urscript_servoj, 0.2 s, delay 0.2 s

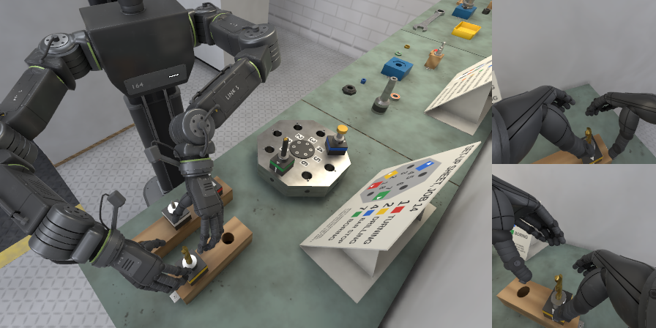R joints 80 39 -74 66 104 -52 14, 667 -153 185, -15 54 -83, 96 27 0, 73, tips 13 -4 104, 18 82 105, 4 82 105, -10 82 102, -24 82 89. L joints 101 7 -101 72 64 -52 107, 658 -107 237, 15 -54 -83, -96 -27 0, 73, tips 12 3 104, 18 -82 105, 3 -82 105, -10 -82 102, -23 -82 89. Torso joints 727. Base. Camera 905 -126 720, -55 32 -77, 49 87 1
servoj([1.3880, 0.6823, -1.2984, 1.1553, 1.8128, -0.9059, 0.2395]) # right
rq_move(24) # right
set_thumb([0.013, -0.004, 0.104]) # right
set_index([0.018, 0.082, 0.105]) # right
set_middle([0.004, 0.082, 0.105]) # right
set_ring([-0.010, 0.082, 0.102]) # right
set_little([-0.024, 0.082, 0.089]) # right
servoj([1.7670, 0.1176, -1.7696, 1.2500, 1.1091, -0.9046, 1.8654]) # left
rq_move(25) # left
set_thumb([0.012, 0.003, 0.104]) # left
set_index([0.018, -0.082, 0.105]) # left
set_middle([0.003, -0.082, 0.105]) # left
set_ring([-0.010, -0.082, 0.102]) # left
set_little([-0.023, -0.082, 0.089]) # left
set_torso([0.727])
set_base([0.000, 0.000, 0.0000])

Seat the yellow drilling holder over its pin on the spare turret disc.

servoj([1.3279, 0.6693, -1.2962, 1.1422, 1.8033, -0.8585, 0.2074]) # right
rq_move(23) # right
set_thumb([0.012, -0.004, 0.105]) # right
set_little([-0.024, 0.083, 0.089]) # right
servoj([1.7038, 0.1105, -1.7937, 1.2479, 1.0304, -0.8708, 1.9160]) # left
rq_move(24) # left
set_thumb([0.012, 0.004, 0.104]) # left
set_ring([-0.010, -0.083, 0.102]) # left
set_base([0.000, 0.000, 0.0002])
